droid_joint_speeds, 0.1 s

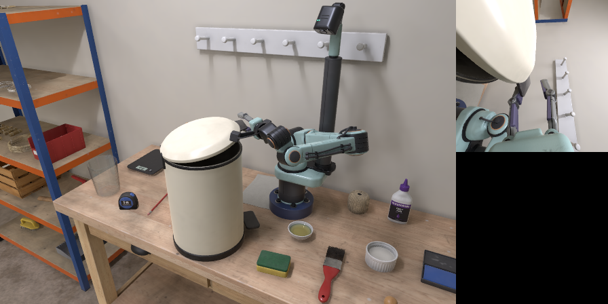R joints -63 71 -96 103 65 77 97, 218 -81 421, -58 -80 -15, 13 -26 96, 34. Camera 1059 379 806, -76 -47 -45, -51 86 -4

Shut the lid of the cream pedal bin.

[-0.06, -0.28, 0.45, 0.14, 0.18, 0.11, 0.72, 0.63]
